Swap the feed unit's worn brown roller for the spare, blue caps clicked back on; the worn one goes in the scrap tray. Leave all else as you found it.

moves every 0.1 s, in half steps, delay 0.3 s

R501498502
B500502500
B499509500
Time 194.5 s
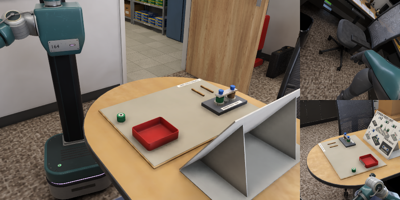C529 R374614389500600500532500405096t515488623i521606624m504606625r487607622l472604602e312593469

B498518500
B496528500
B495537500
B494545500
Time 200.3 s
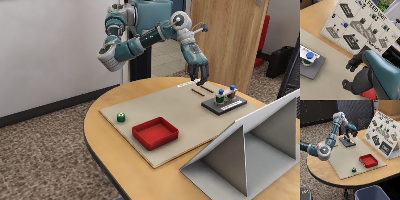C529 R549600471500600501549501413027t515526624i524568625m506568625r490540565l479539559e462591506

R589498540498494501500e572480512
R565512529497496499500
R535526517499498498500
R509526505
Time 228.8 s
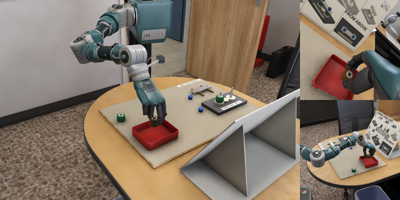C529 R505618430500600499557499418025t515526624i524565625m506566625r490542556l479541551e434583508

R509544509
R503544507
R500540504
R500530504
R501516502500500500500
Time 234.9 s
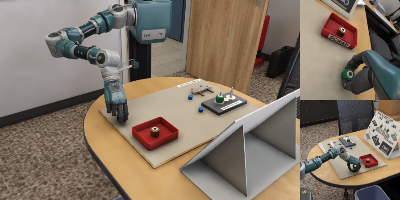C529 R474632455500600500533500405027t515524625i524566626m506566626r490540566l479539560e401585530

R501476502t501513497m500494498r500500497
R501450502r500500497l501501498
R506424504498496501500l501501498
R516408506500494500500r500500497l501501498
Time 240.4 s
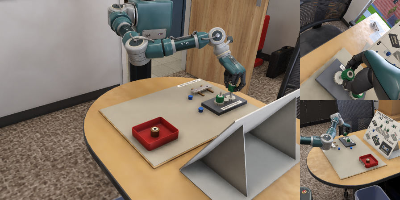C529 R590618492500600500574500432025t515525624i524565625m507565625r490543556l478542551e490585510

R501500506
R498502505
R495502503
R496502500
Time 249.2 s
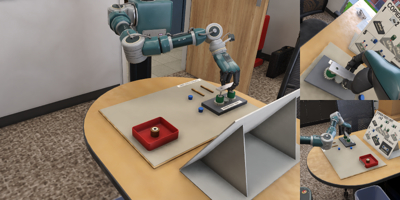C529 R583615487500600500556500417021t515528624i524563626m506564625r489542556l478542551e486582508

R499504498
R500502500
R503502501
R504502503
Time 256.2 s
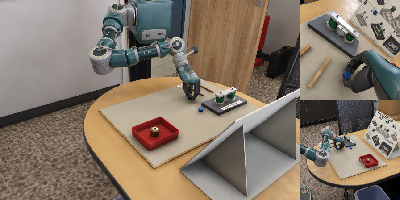C529 R547632498500600500556500417017t515530624i524562626m507562625r490540566l478539559e451595508

R501454502t501514496i499494498m500497498r500500497l501500497
R507426501t501512497
R516410501i499493498m500496498r500500497
R542414496m500495498r500500497l501501498
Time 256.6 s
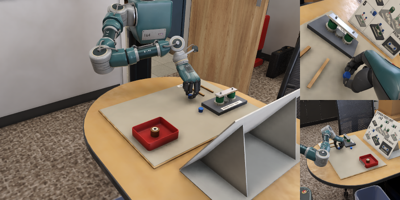C529 R547630498500600500556500417015t515530624i524560626m506560625r490540565l478539559e452595508

R571432491l501501498e575454486
R593462487t501511497r500500497l500500498
R604484486r500501497l500500498
R607500487t502512496l500500498
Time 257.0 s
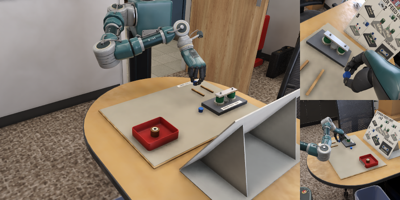C529 R553613498500600500556500417013t514531624i524560626m506560625r490540561l479540556e458587505

R607502487t502514496i498492497m499494498r500501497l500501498
R600502488r500501498l500501498
R588504489
R558514492t502514496r500501499l500501499
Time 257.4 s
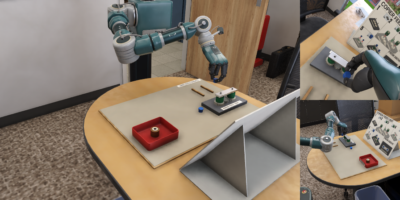C529 R575610494499600501556501417013t514532624i524560626m507560625r490541558l479540553e478582506

R527524496
R505520497e501506502
hold
hold
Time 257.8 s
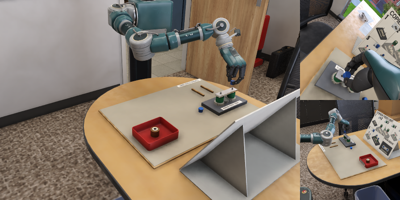C529 R590612492499600501556501417013t514532624i524560626m506559625r490542556l478542551e494580510

hold
R499500503499500498500
R498502501502500495500
R496504497503500492500
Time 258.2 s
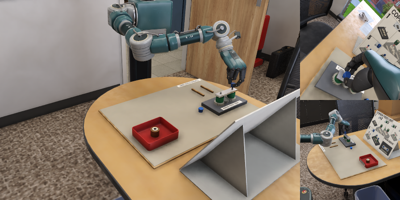C529 R590613492500600500556500417013t515532624i524560626m506559625r490542556l478542551e494580510

R495504498501502493500
R496504500
R501502502
R504502500
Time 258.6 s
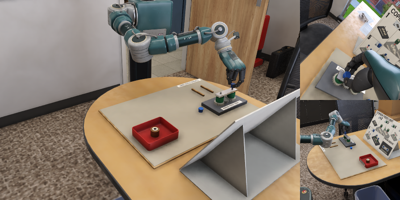C529 R590614492503600501556499417013t515532624i524560626m506559625r490542556l478542551e493582510

R504502503
R503502505
R499504507
R496502506
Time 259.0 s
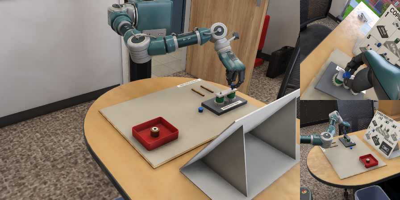C529 R590614491504600501555499417013t514532624i524560626m506559625r490542556l478542551e492583510

R496500500
R499500498
R500502500
R501504502
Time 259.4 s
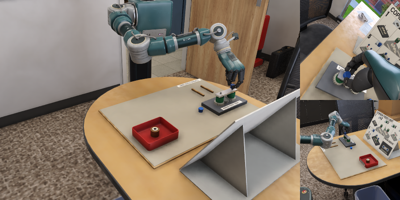C529 R590615492504600501555498417013t515532624i524560626m506559625r490542556l478542551e492583510

R501504502
R501504502
R501502502
hold
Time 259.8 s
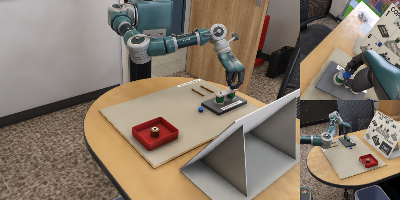C529 R590616492504600501555499417013t515532624i524560626m506559625r490542556l478542551e492583510

hold
Rt501507498i499496499m500497499
Rt500501500i500499500m500499500
Rt500499500i500501500m500501500
Rt500499500i500502500m500502500
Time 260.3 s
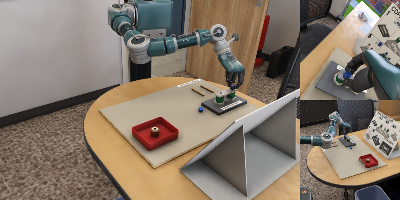C529 R590616492504600501555499417013t515532624i524560626m506559625r490542556l478542551e492584510

Rt500498500i500503500m500503500
Rt500498500i500503500m500503500
Rt500495500i500505500m500506500r500500503l501498502
Rt500497500r500499504l500499503
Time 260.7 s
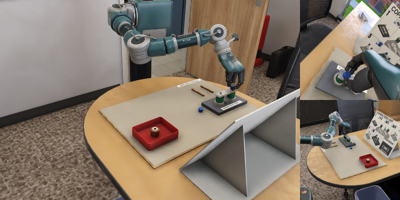C529 R590616492504600501555499417017t515530624i524562626m506561625r490542556l478542551e492584510

Rr500497505l501498506
Rr500499505l500500504
R501490502501498502500r500499505l500500502
R503474501499498507500r500501503l500500502
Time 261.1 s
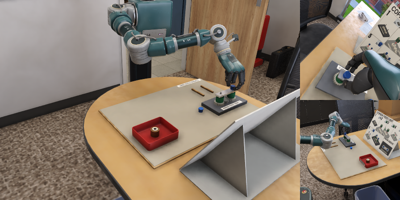C529 R590616492504600501555499417026t514526624i524567626m506566625r490542559l478541553e492584510

R510470493r500500502e521466501
R520482477498500505500r500500502e524462504
R520498468l500500501e520468504
R511512481e512480501
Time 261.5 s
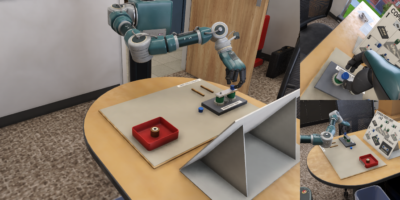C529 R590614491502600501556500417026t514526624i524567626m506567625r490540564l478540557e493582510

R502518495e499490498
R498518501l501499501e495498498
R498520501e497502499
Rt501500500
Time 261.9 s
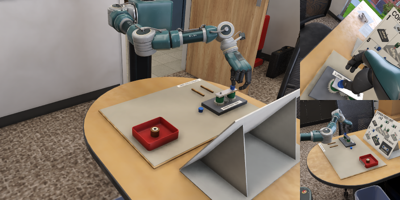C529 R594613487500600500556500417026t515526624i524567626m506567625r490540566l478540559e496575511

hold
hold
R496494502t500498501i500503500m500503500e494486496
R488476497t500497501e487464491
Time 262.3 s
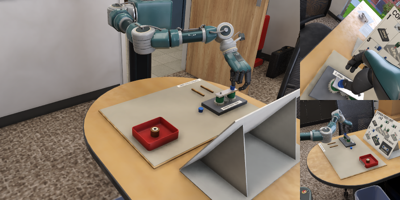C529 R593614487500600501556500417026t515526624i524567626m506567625r490540566l479539559e496574510

R456472486e450472479
R420482476t500499500e422488470
R395496465
R390500464e396518476
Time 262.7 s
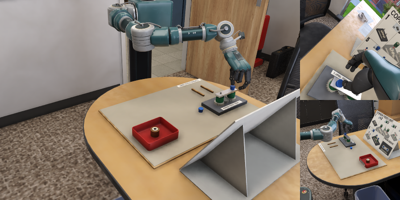C529 R593612486500600501556501417030t515524625i524570626m506569625r490540566l479539559e495570510

R392504463e397524484
R397514465e401522491
R417540470
R441562479
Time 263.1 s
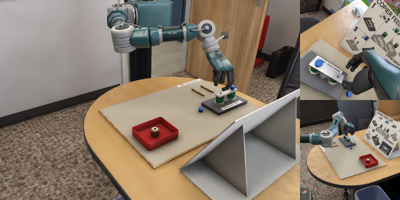C529 R570610478501600500556500417032t515523625i524570626m506570625r490540566l479539559e476570504

R471562489
R488544497
R499522503
hold
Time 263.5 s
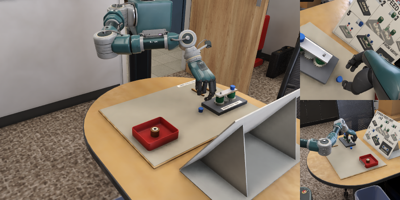C529 R554620472500600500556500417032t515523625i524570626m506570625r490540566l479539559e459576503

hold
hold
R503520501
R504540503
R504546503
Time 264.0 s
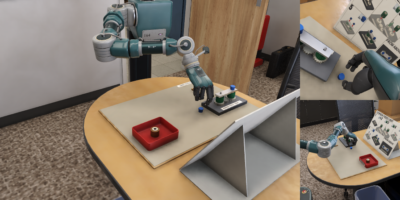C529 R554624472500600500556500417032t515523625i524570626m506570625r490540566l479539559e457579504

R504534503
R502520504498500501500
Re500498500
hold
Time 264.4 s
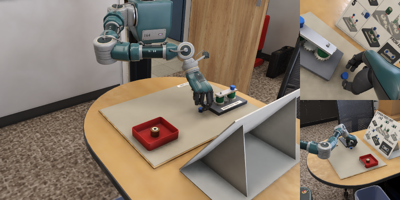C529 R554629472500600501556500417032t515523625i524570626m506570625r490540566l479539559e457583504

hold
hold
hold
Rt500506500i500493500m500495500
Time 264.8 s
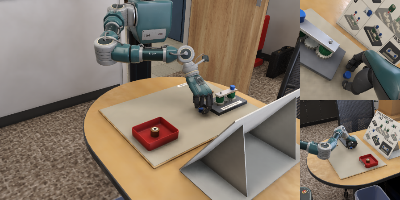C529 R554633472500600500556500417032t515523625i524570626m506570625r490540566l479539559e458583504

hold
Rt500506500i500493500m500495500
Rt500505500i500493500m500495500
Rt500505500i500493500m500495500
Rt500505500i500492499m500495500
Rt500500499i499498499m500495500
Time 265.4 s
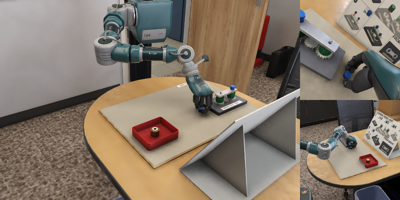C529 R554633472500600500556500417021t515529625i524564626m506565625r490540566l479539559e458583504

Rt500500499m500497500
R501488502t501509497i498494498m500498498r500500499
R501464502t501516496i499491498m500497498r500500497l500500498
R504432503
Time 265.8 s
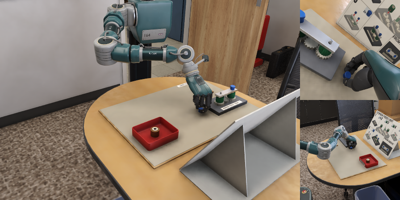C529 R554633472500600500556500417015t515530625i525559626m506560626r490540566l479539559e458583504

R507408506m500496498r500500497l501500497
R529406515500500500500t502512497m500495498r500500497l501501497e530450493
R558422530e557452495
R581450541t503512497r500500497l500500498
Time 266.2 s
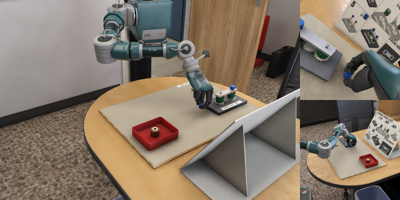C529 R554626472500600500556500417013t514532624i525559626m506561625r490540564l479539558e458580504

R591478543r500500497l500500498
R574504536
R543520522r500501497l500501498
R515524508
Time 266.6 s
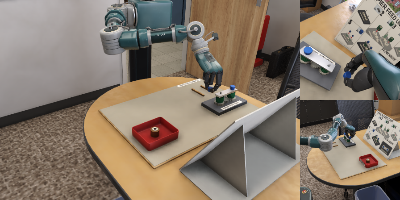C529 R565610477500600500556500417013t514532624i525559626m506561625r491540561l479540555e468571503

hold
R502504504r499501499l500501499
hold
hold
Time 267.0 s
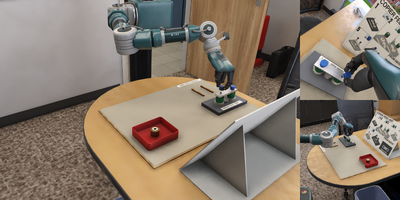C529 R575612482500600500556500417013t514532625i525559626m506560625r491541558l479540553e478573504

Rr500501499l500501499
hold
R500504500500500496500
R500508500499500494500
R498508501
R499504503499500498500
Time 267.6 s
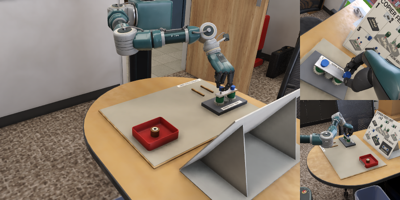C529 R575613482500600500556500417013t514532625i525559626m506560625r490542557l478542551e478573504

R501502502
R504502500
R505502502
R503502505
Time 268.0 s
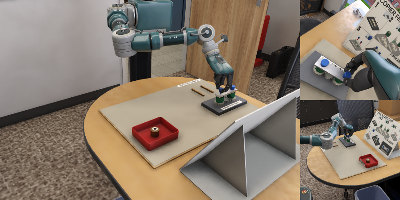C529 R575614482503600500556498417013t514532625i525559626m506560625r490542556l478542551e476575504

R499502507t502514496i498491497m500495498r500501499
R498502505t502513497i498492497
R498502501
R499502498
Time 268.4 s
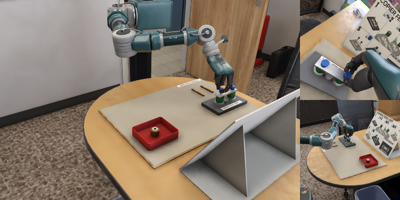C529 R576615482503600500556498417013t514531625i525558626m506560625r490542556l478542551e477575504

R500502500
R501502502
R502504504
R501506502
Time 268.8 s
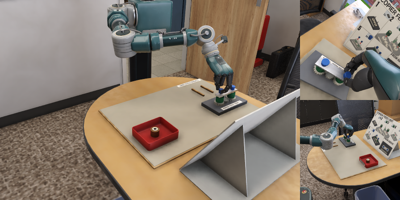C529 R575615482503600500556498417013t514531625i525558626m506560625r490543555l478542551e476575504

hold
R501500502
hold
hold
